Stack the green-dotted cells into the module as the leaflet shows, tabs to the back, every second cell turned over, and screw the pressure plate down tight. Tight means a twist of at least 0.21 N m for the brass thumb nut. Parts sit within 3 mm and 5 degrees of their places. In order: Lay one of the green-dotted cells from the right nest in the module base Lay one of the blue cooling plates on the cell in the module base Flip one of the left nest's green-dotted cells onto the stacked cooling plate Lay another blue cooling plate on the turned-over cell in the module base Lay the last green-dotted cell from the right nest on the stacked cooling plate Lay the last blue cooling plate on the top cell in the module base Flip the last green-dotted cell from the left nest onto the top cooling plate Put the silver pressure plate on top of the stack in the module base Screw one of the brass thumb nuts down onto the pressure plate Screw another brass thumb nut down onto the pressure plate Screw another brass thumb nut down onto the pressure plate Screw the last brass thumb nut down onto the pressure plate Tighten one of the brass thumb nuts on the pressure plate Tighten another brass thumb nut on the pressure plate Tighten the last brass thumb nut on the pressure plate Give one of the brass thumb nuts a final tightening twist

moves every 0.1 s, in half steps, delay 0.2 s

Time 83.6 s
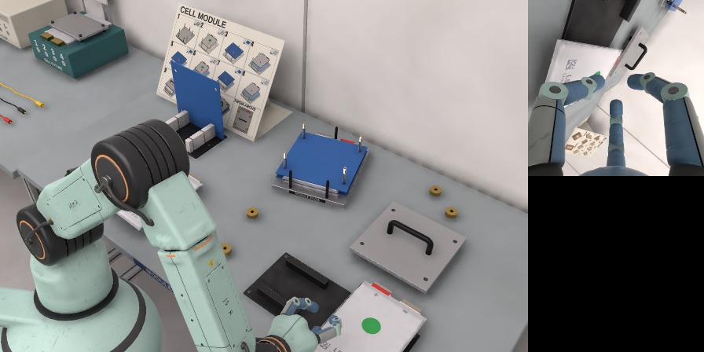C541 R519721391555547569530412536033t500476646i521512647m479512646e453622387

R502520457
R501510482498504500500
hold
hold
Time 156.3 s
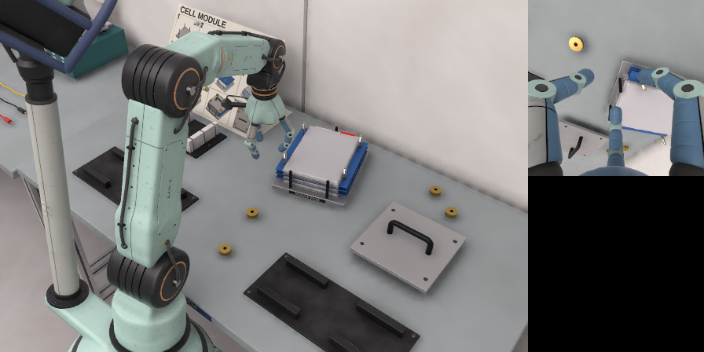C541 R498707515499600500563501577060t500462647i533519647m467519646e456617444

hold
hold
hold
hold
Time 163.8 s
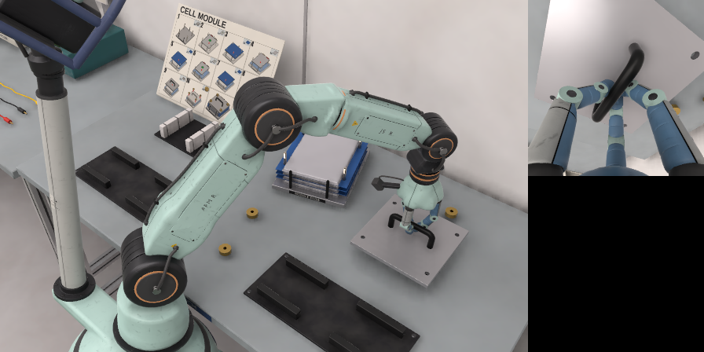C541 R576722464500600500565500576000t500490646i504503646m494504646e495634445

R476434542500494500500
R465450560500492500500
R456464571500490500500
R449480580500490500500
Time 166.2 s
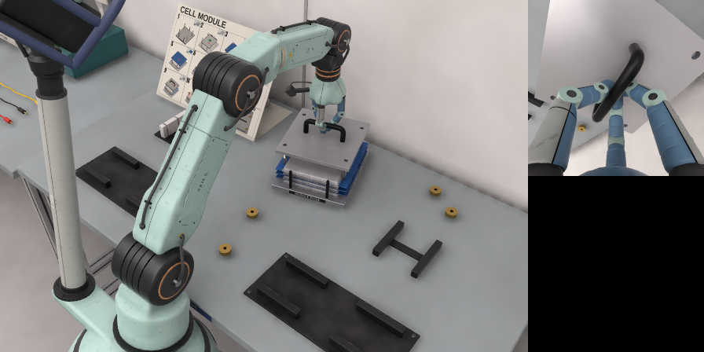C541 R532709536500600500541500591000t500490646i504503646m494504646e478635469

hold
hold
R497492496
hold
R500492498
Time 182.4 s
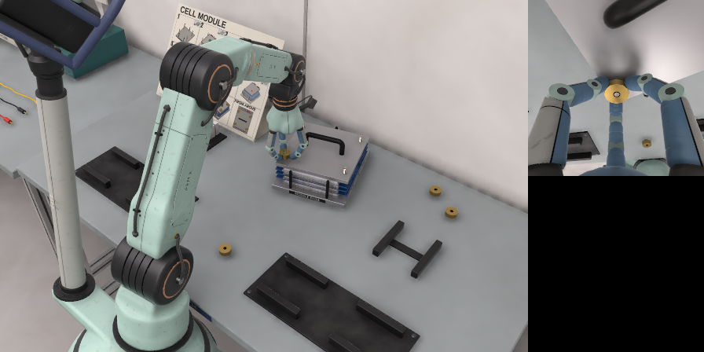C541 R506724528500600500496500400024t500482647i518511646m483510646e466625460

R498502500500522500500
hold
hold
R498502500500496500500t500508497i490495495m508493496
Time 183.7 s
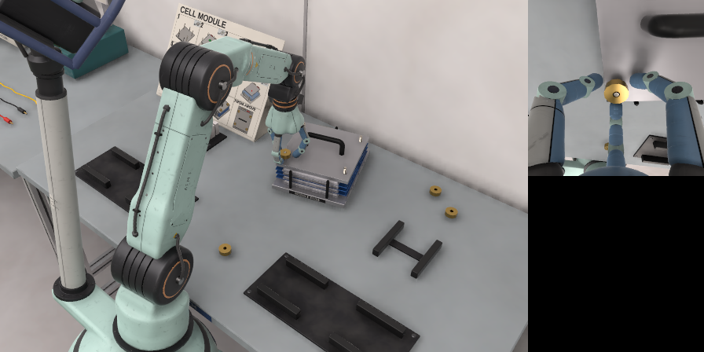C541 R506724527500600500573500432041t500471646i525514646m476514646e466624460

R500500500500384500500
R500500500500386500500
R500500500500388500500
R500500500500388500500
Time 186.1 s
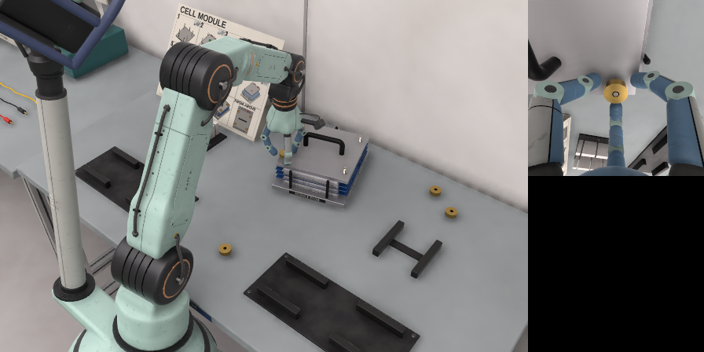C541 R506724528500600500420500440041t500471646i525514646m475514646e466624460

R500500500t500504500i496498500m503498500
hold
Rt500504500i496498500m503498500
Rt500504500i496498500m503498500
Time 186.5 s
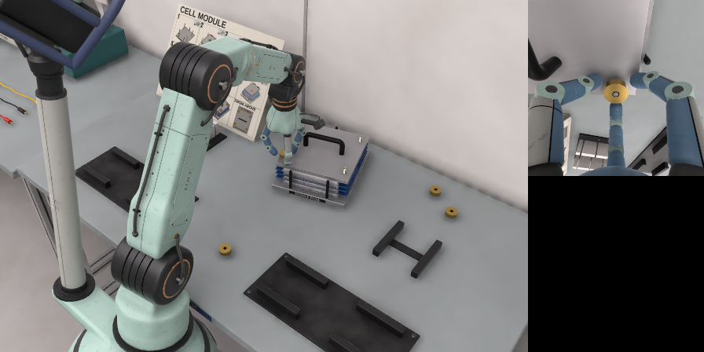C541 R506724528500600500420500440036t500474646i522513646m477513646e466624460

Rt500504500i496498500m503498500
Rt500504500i496498500m503498500
Rt500504500i496497500m504498500
Rt500499500i500499500
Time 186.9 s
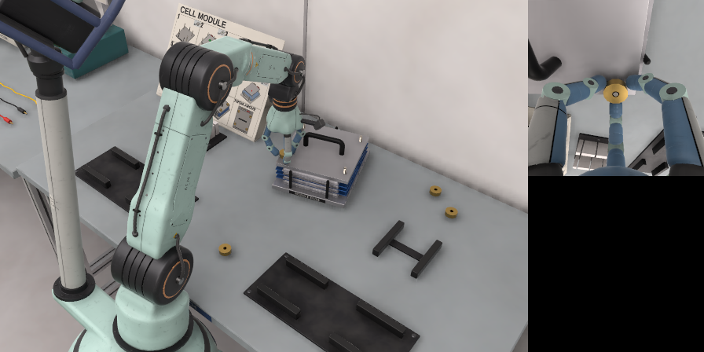C541 R506724527500600500420500440028t500478647i519511647m481511646e466624460

R500500500500508500500t500499500i501500500m504498501
R500500500500548500500t500504499i495497498m503499499
R500500500500592500500t500508497i490494495m507496496
R500502500500612500500t500510497i488493495m508494495
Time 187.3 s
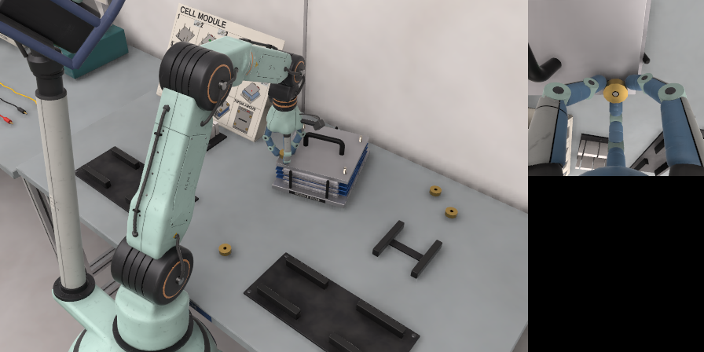C541 R506724528500600500412500453026t500478647i519511647m483511647e466624460

R500500500500616500500t500510496i489494495m509492495
R502500500500614500500t500510495i488493494m510491494
R502500500500614500500t500511495m511491494
R500500500500614500500i488492494
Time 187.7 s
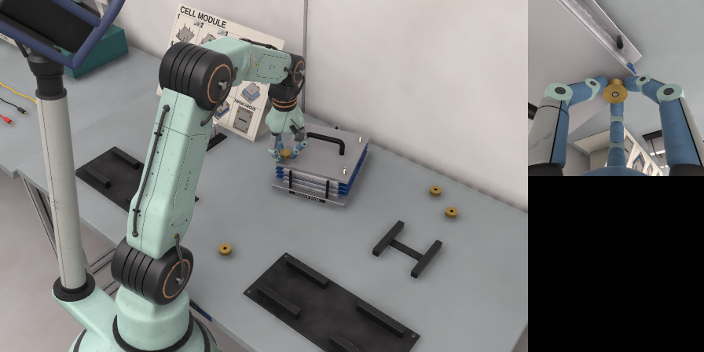C541 R506724528500600500407500536023t500480646i516510646m484511646e466624460

R500500500500614500500
R500500498500614500500
R500500498500614500500
R500500498500614502500
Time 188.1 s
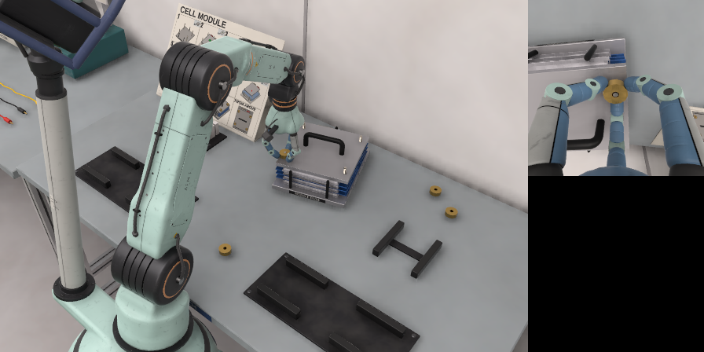C541 R506724528500600500458500591023t500480646i516510646m484511646e466624460

R500498498500614502500
R500498498500616500500
R500500498500614500500
R500500498500616500500
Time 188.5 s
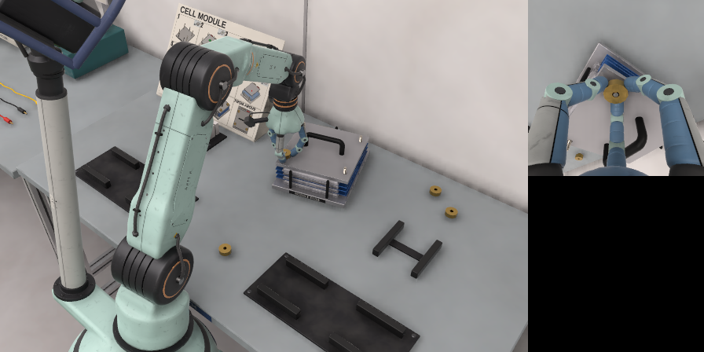C541 R506724528500600500551500586023t500480646i516510646m484511646e466624460

R500498500500614500500
R498498500500616500500m510490494
R498498498500614500500
R498498498500616500500
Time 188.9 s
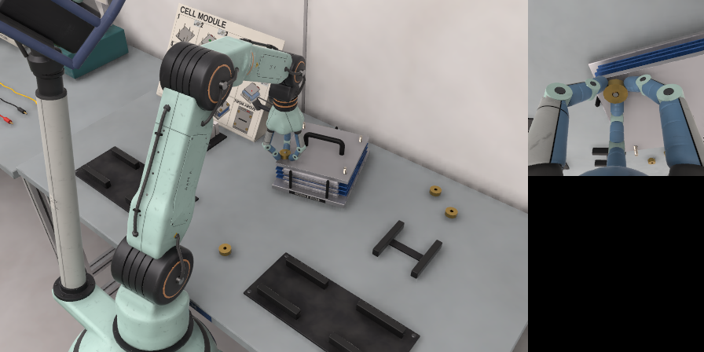C541 R506724528500600500599500516023t500480646i516510646m484511646e466625460

R498498500500616500500
R498498500500616500500
R498498500500614500500
R498498500500616500500
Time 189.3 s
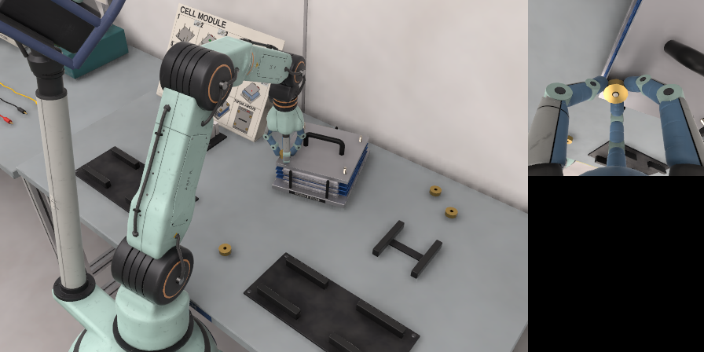C541 R506724527500600500575500434023t500480646i516510646m484511646e466625460

R498498500500614500500
R498498500500614500500m509489494
R500498500500606500500
R500498500500566500500
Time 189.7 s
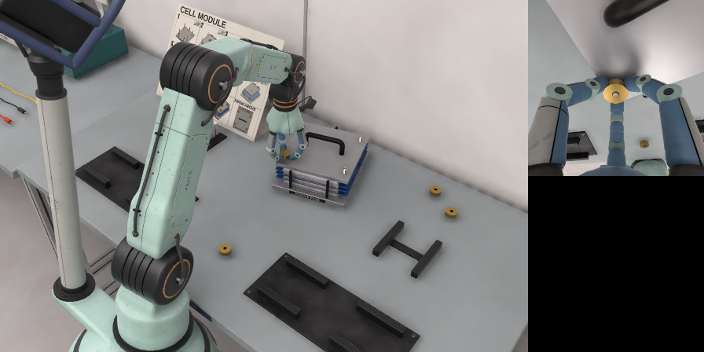C541 R506724527500600500497500400023t500480646i516510646m484511646e466625460

R498498500500522500500
Rt500509496i490494495m508492495
Rt500508497i492495496m506493496
Rt500506498i494496497m505494497
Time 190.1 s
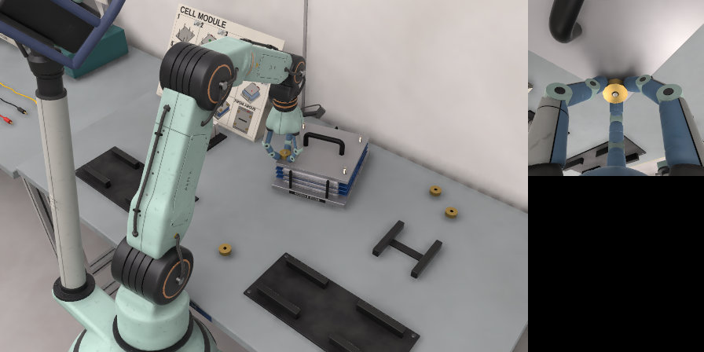C541 R506724527500600500468500405024t500480646i516510646m483510646e466624460

Rt500502499i498498499m502498499
Rt500499500i501500500m499500500
Rt500497500i502501500m497501500
Rt500495500i504502500m495502500
Rt500491500i509505500m491504500
Rt500494500i508504500m493504500
Ri505503500
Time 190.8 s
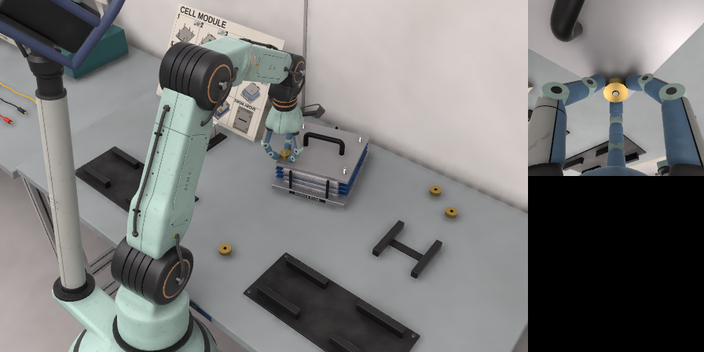C541 R506724527500600500468500405032t500475647i520512647m480512646e466624460

hold
hold
R502498500
R504486499502496500500
R510472497502488498500
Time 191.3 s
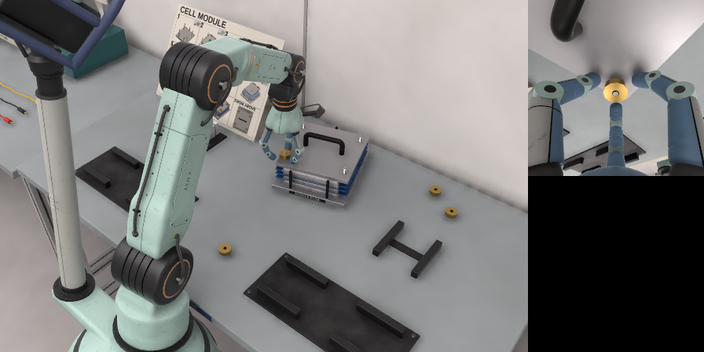C541 R506724527500600500468500405044t500470647i526515647m474515646e466624460

R529460490502474498500
R552458482502460498500
R576470470498450498500
R598484463496444499500
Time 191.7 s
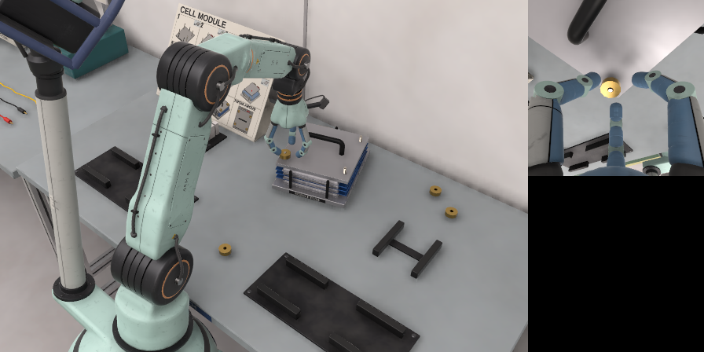C541 R512716525501600502487502401044t500470647i526515647m474515646e466623457

R607494462496442501500
R612498463498440500500
R611500461498438498500
R609500461498438498500
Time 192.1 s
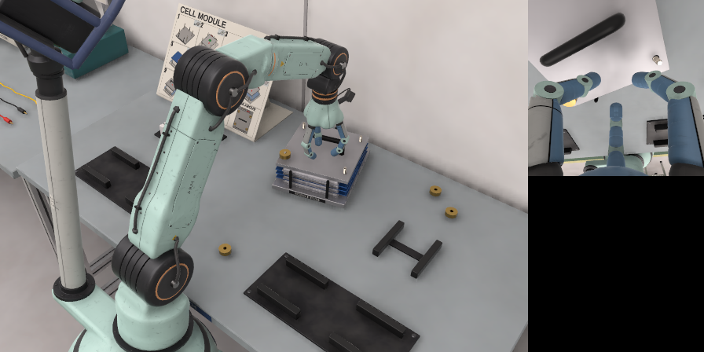C541 R535713517500600500530500405044t500470647i526516647m474515646e475627459

R609500461498438498500
R609502461500438498500
R609504459499434496500
R609504459499432494500
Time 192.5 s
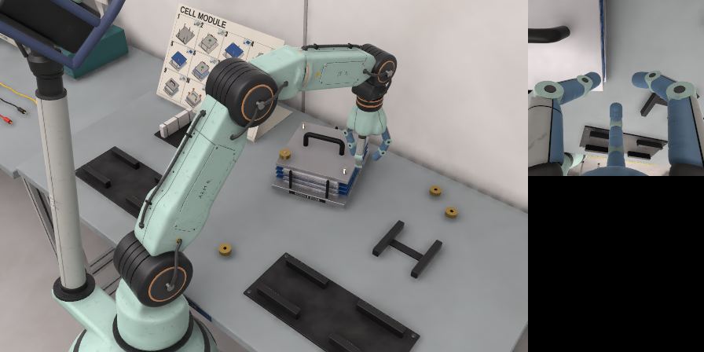C541 R560713508501600499571499429044t500470647i526516647m474515646e488636460

R607508462501432494500
R607516462501430494500
R604532462499428492500
R594546468499430494500
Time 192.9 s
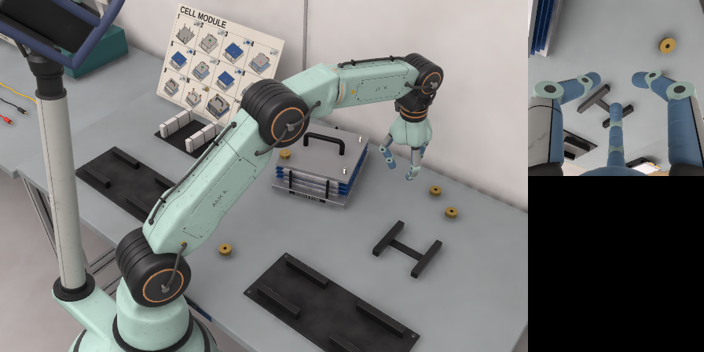C541 R584715499504600501597496474044t500470647i526516647m474515646e504649459

R581558474497432496500
R567562478497436496500
R546550483499452496500
R527530490499472496500
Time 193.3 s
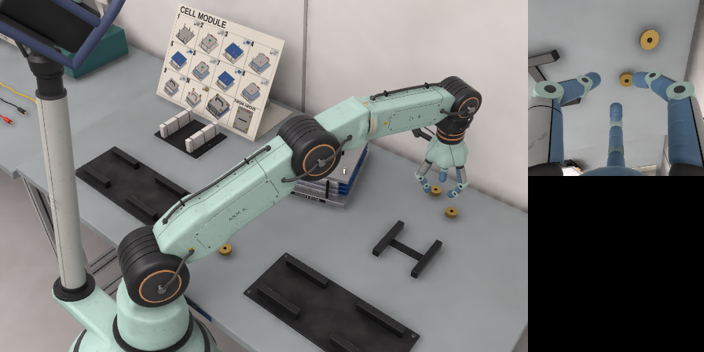C541 R602727492506600502596494526044t500470647i526516647m474515646e518670457

R512514496500486498500
hold
hold
hold
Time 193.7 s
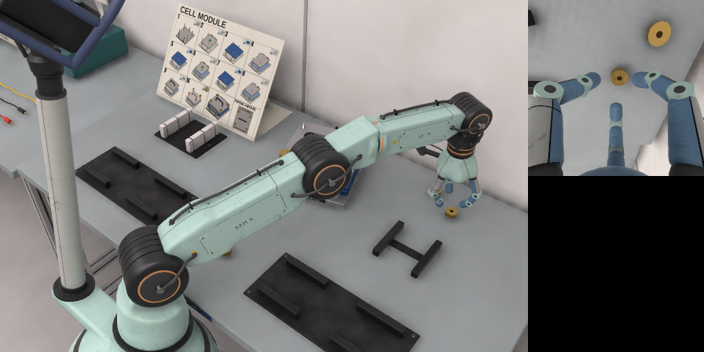C541 R606732491507600503592493539044t500470647i526516647m474515646e521675457

R500500500
hold
R504508501
R509520503
R510530502
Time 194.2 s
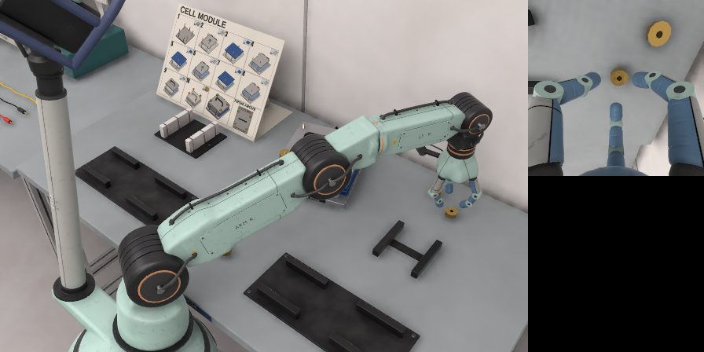C541 R606731491507600503592493538044t500470647i526516647m474515646e521677457

R510536502
R509536503
R506532501
R502524500
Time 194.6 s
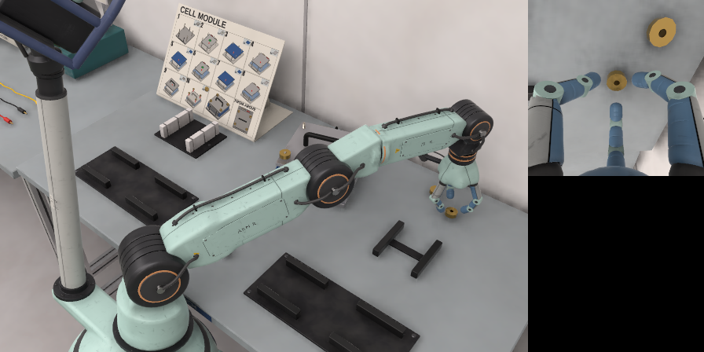C541 R608738492507600503592493538044t500470647i526516647m474515646e523684457

R500516500
R500508500
hold
hold
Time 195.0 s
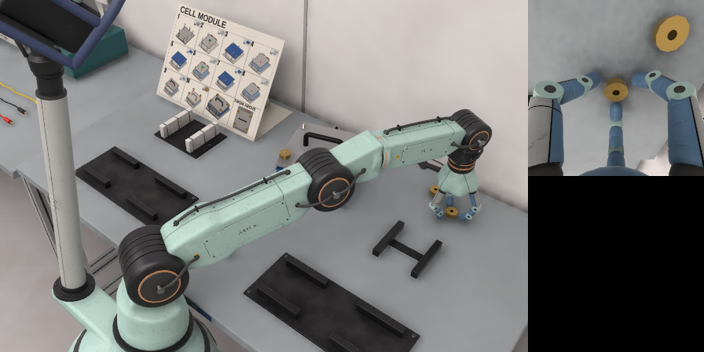C541 R608743492507600503592493538044t500471647i526516647m474515646e523684457

Rt500505500i496497500m504498500
hold
Rt500505500i496497500m504498500
Rt500505500i495497500m504498500
Rt500505500i495497500m504498500
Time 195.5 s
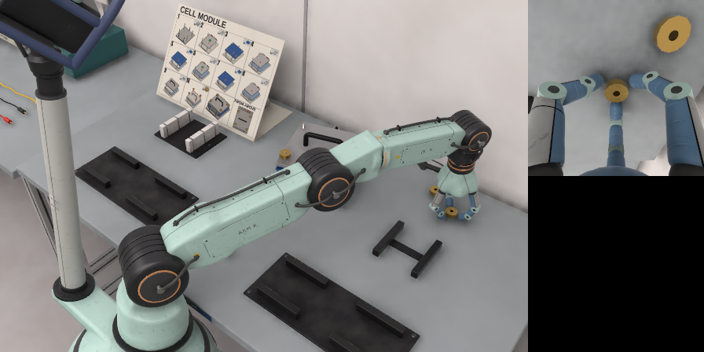C541 R608743492507600503592493538036t500475647i523513647m477514646e523684457

Rt500505500i495497500m504497500
Rt500505500i495497500m504497500
Rt500500501i495497500m504497500
Rt500502499i496498498m503498499
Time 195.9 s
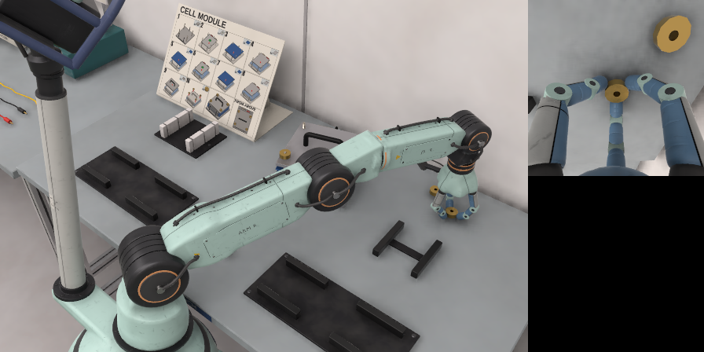C541 R608743492507600503592493538026t500480647i518510648m481511647e523684457

Rt500506497i491495495m508495496
Rt500511495i487493492m512493493
Ri487493493m513493493
hold
R496484501500494500500
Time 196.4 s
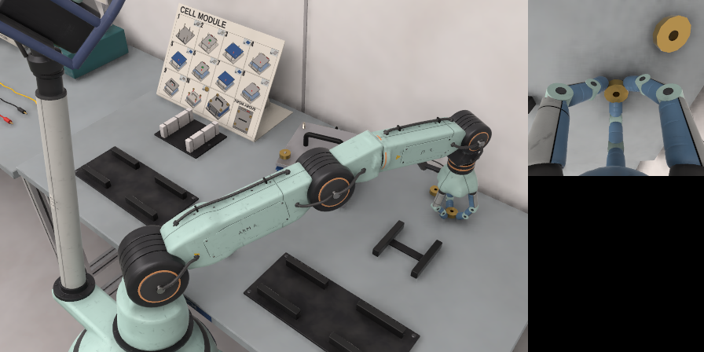C541 R608743492507600503592493538023t500481646i516509646m482510646e523684457

R486456500498484500500
R470428504498470500500
R455410513498460500500
R442412529496452503500
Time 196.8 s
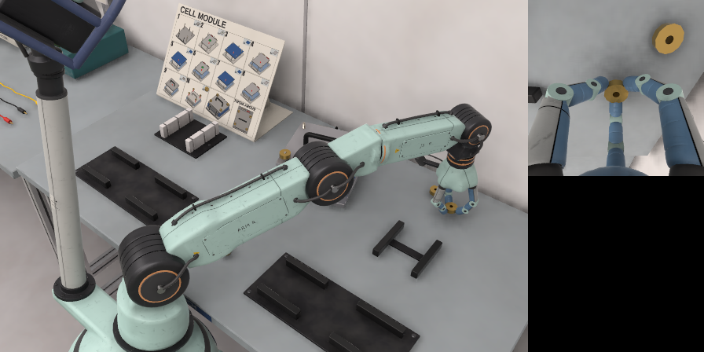C541 R606737492506600503588493547023t500481646i516509646m482510646e522680457

R432426549497446505500
R429450567497442507500
R430472585499438506500
R434488597501436504500
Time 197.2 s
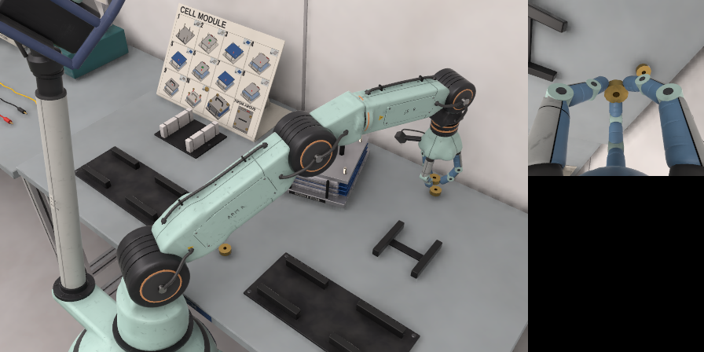C541 R591719502503600503560496580023t500481646i516509646m482510646e512661461

R433496603501434504500
R432500601502436502500
R433502603504436501500
R436500599506438499500
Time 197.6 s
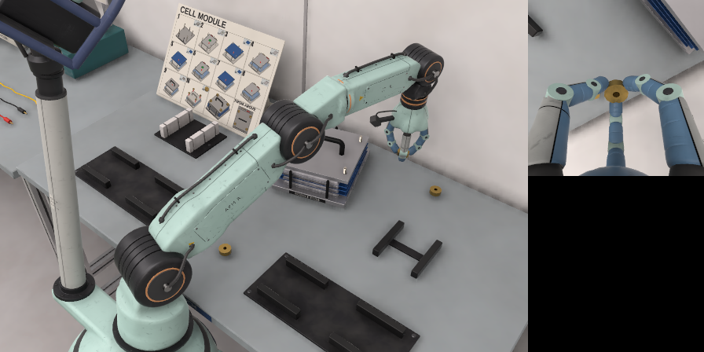C541 R576717524499600504514497599023t500481646i516509646m482510646e506663472

R439502592506442499500
R452500570504454499500
R465500548504468499500
R482500525502484500500
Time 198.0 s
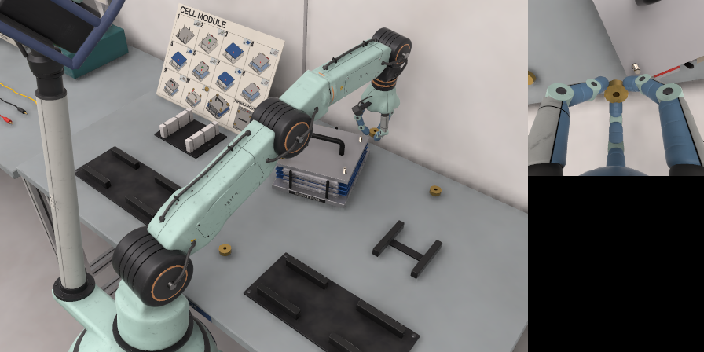C541 R564717542498600506475494597023t500481646i516509646m482510646e503668479

R491500509
hold
hold
hold
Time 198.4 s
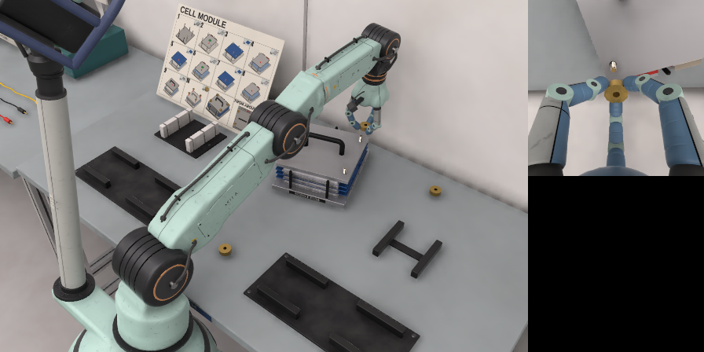C541 R560717547497600507465493593023t500481646i516509646m482510646e501672483

hold
R497500494
R492500487
R487500482i488495495
R487500482
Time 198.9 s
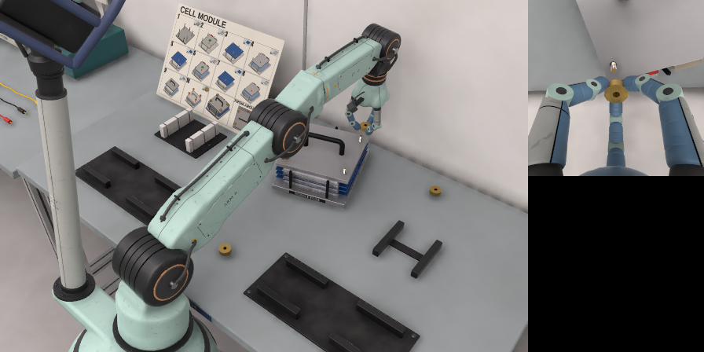C541 R560718547497600507465493593023t500481646i516509646m482510646e500666481

R492502487
R495506493
R497506496
R498506500
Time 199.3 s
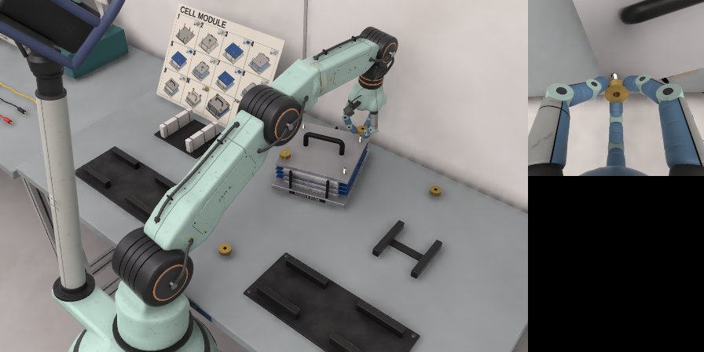C541 R558718543497600507465493593023t500482646i517509647m482511646e497658478

R500506500
R500506500
hold
R500502500
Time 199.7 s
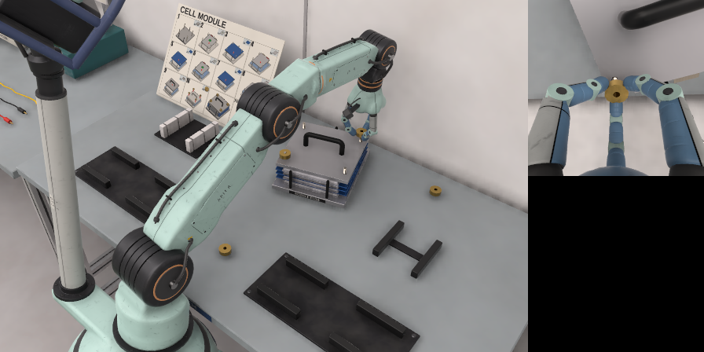C541 R557719543497600507465493593023t500482646i517509647m482511646e497658478

hold
hold
R500508500
R500514500
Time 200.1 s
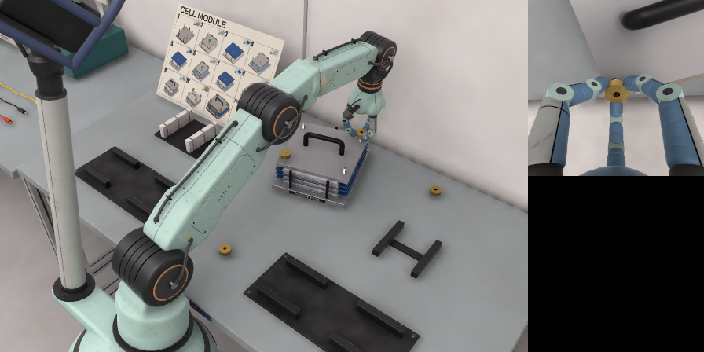C541 R557720543497600507465493593023t500482646i517509647m482511646e497658478

R500514500
R500512500
R500508500
hold
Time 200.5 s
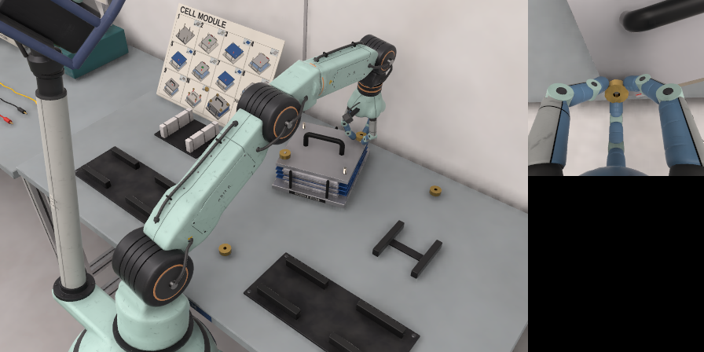C541 R557723543497600507465493593023t500482646i517509647m482511646e497658478

hold
Rt500505498i493497497m506496497
Rt500500501i499500500m500500501
Rt500498500i502501500m498501500
Rt500496500i504502500m497502500
Rt500491499i508505499m493504499
Rt500491500i507505500m494503500
Rt500494500i504503500m497501500
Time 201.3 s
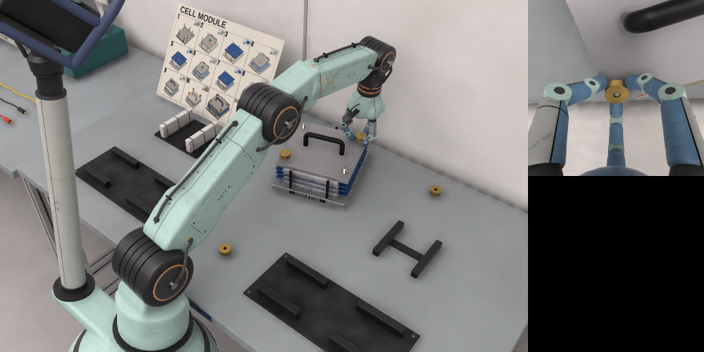C541 R557723543497600507465493593032t500477646i521511647m479513646e497658478

Rt500499500
R500500500500474498500
R500500500499426494500
R500500502497396492500
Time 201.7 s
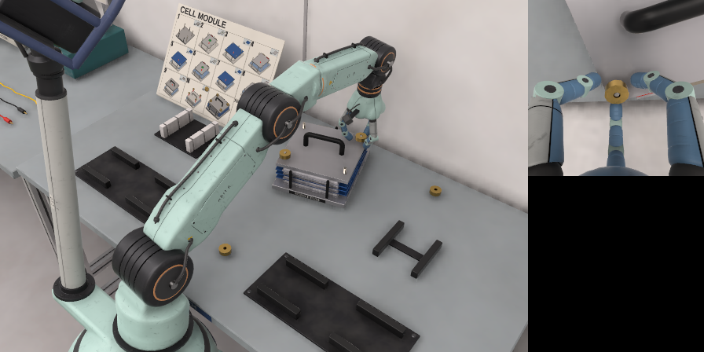C541 R557723543497600507462493592041t500471646i525514646m475514646e497658478

R500500502495386493500
R500502502495384495500
R498502502495384495500
R498500502497386496500
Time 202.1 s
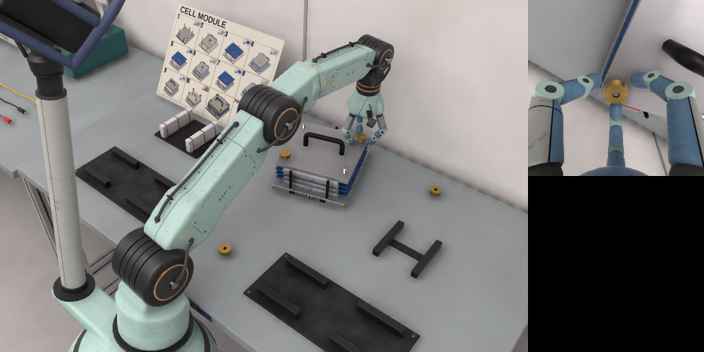C541 R557723543499600502404498529041t500472646i525514646m475514646e497661480

R500498502500386498500
R500500500500410500500
R500500500500456500500
R500500500
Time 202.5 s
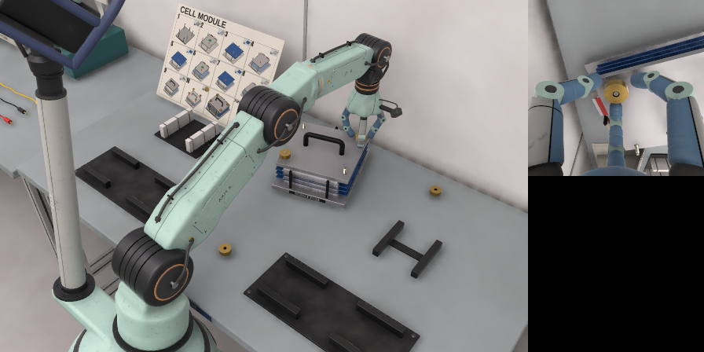C541 R557724543500600500412500452041t500472646i525514646m475514646e497661481

hold
hold
Rt500504500i496498500m504498500
hold
Rt500504500i496498500
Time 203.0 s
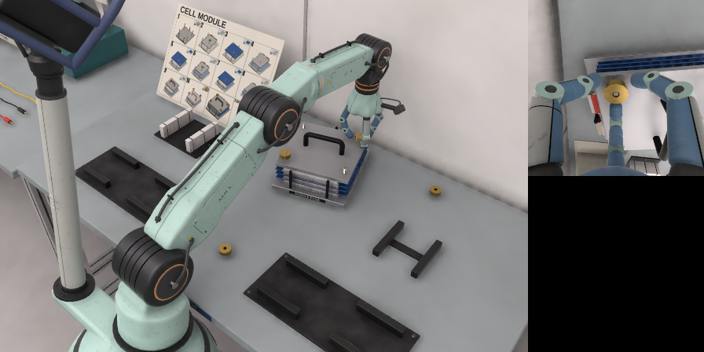C541 R557724543500600500415500448041t500472646i525514646m476514646e497661481

Rt500504500i496497500m504498500
Rt500504500i496497500
Rt500504500i496497500m503498500
Rt500499500i496498500m504498500
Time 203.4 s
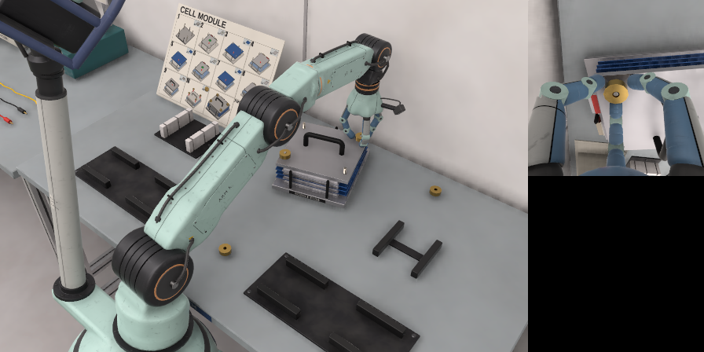C541 R557724543500600500415500448030t500477646i520511647m480512646e497661481

Rt500499500i499500500m504498500
R500500500500524500500t500503499i496498498m502499499
R500500500500570500500t500508497i491495495m507496496
R502500500500600500500t500512496i486493493m511493494
